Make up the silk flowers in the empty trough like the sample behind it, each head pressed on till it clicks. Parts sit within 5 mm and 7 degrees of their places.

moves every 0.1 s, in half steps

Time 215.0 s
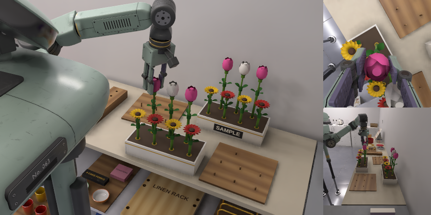C534 R503640489493599511582499558035e420604482

R501514502
hold
R501512502
R501506502
R501502502500500500511
R500500500
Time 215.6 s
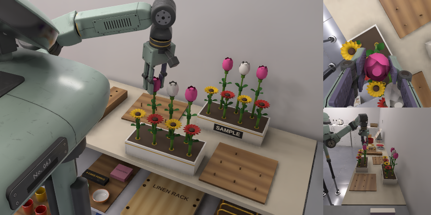C534 R503640490493599511582499558037e420604482

R500500500
hold
hold
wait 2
R500498500
R500492500
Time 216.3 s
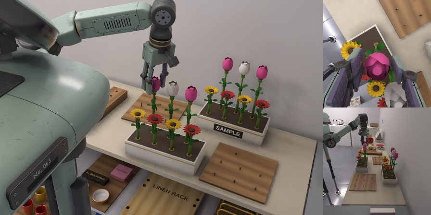C534 R503640490493599511582499558047e420604482

R500476500
R500462500
R503452495
R509448487500502500503
R525460462501504502503
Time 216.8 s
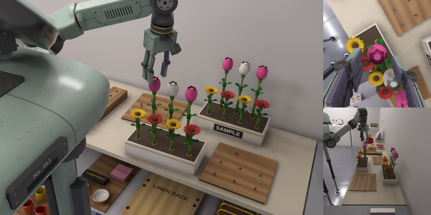C534 R504628488493599511582499557050e423599480

R540478437501506502529
R552494421501506502500
R555502416500506500540
R555504414500506500540e562490497
R554504412500508500540e571500501
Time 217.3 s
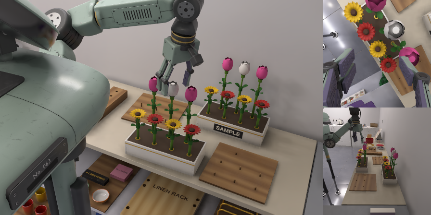C534 R519627466493599512585500552076e437593478

R555506416500508500540e575504502
R552506421498506499540e574502498
R540504437498504499500e557502496
R526502459e538502495
R511500480e520504498
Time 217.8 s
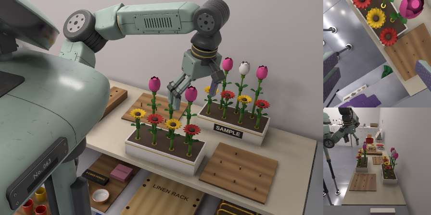C534 R530628449493599512587500548119e454593477

Re506502500
R500500500
hold
hold
hold
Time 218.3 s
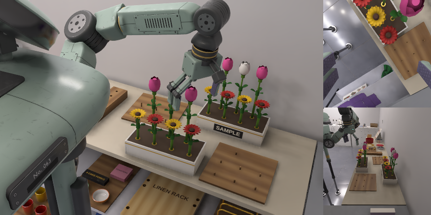C534 R530628449493599512587500548120e455594477

hold
hold
hold
hold
hold
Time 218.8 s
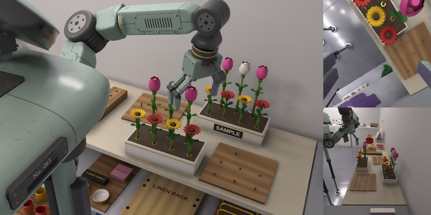C534 R530628449494599512587500548120e455594478

done
